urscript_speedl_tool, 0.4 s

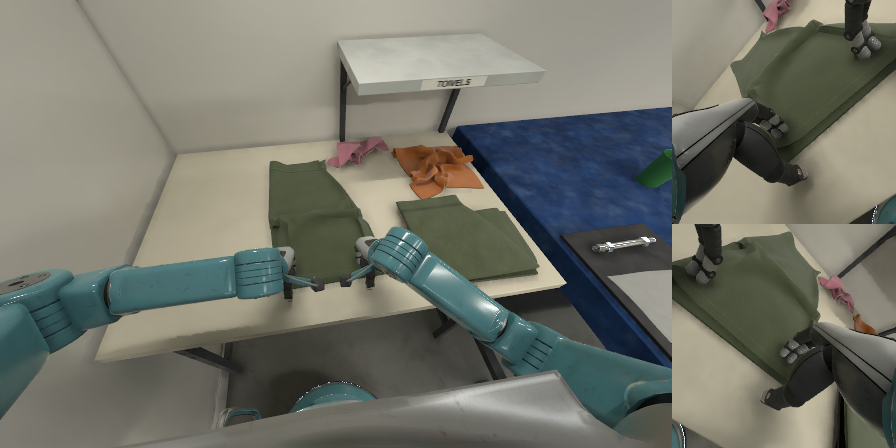R 71 533 268, 2 99 -13, -16 13 98, 60, tips 15 9 124, 21 84 125, 4 84 125. L -109 532 241, 2 99 -13, 12 -13 -98, 61, tips 15 -8 124, 21 -85 125, 4 -85 126. Base. Head -8 52. Camera 556, 0 79 61, 100 0 0

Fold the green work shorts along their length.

speedl(in_tool([-0.002, -0.021, 0.004, 0.00, 0.00, 0.00]), a=5) # right
rq_move(95) # right
set_thumb([0.000, 0.000, 0.000]) # right
set_index([0.003, 0.002, -0.001]) # right
set_middle([0.003, 0.002, 0.000]) # right
speedl(in_tool([0.001, 0.023, 0.005, 0.00, 0.00, 0.00]), a=5) # left
rq_move(93) # left
set_thumb([0.000, 0.000, 0.000]) # left
set_index([-0.001, -0.001, 0.002]) # left
set_middle([-0.003, -0.001, -0.001]) # left
set_base([0.000, 0.000, 0.000])
set_head([0.00, 0.00])
